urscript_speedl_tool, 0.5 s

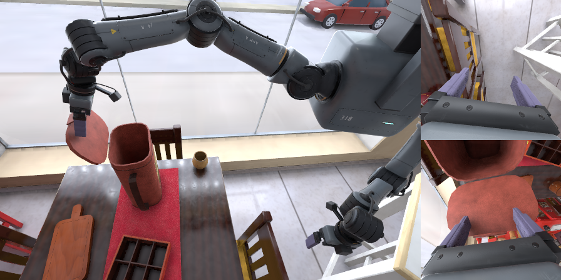R -385 449 467, -33 94 -9, 27 0 -96, 94. L 446 718 181, 0 100 0, 99 0 -11, 94. Base. Camera 1700, 5 74 68, 100 -7 0

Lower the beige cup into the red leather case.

speedl(in_tool([0.134, 0.000, -0.034, -0.03, 0.24, -0.21]), a=5) # right
rq_move(0) # right
speedl(in_tool([0.000, 0.000, 0.000, 0.00, 0.00, 0.00]), a=5) # left
rq_move(0) # left
set_base([0.000, 0.000, 0.000])
